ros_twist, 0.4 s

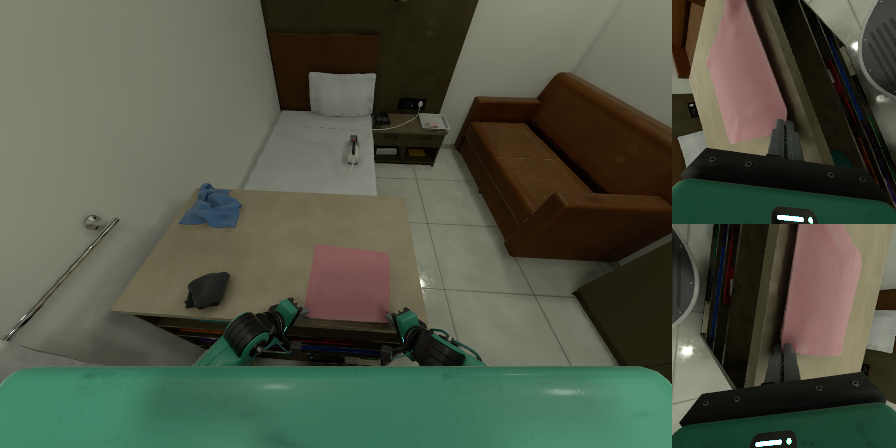R 339 -161 819, 61 27 -74, 69 29 67, 2. L 356 96 820, 48 -47 -74, -54 51 -67, 2. Base. Head 0 50. Camera 128 -1 1505, 64 0 -77, 0 -100 0

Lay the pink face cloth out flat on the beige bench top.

right_twist: {linear: {x: -0.021, y: 0.001, z: -0.005}, angular: {x: 0.01, y: 0.00, z: -0.34}}
right_gripper: {position: 0.003}
left_twist: {linear: {x: -0.018, y: 0.003, z: -0.005}, angular: {x: 0.00, y: 0.00, z: 0.00}}
left_gripper: {position: 0.000}
cmd_vel: {linear: {x: 0.000, y: 0.000}, angular: {z: 0.000}}
head: {pan: 0.00, tilt: 0.00}
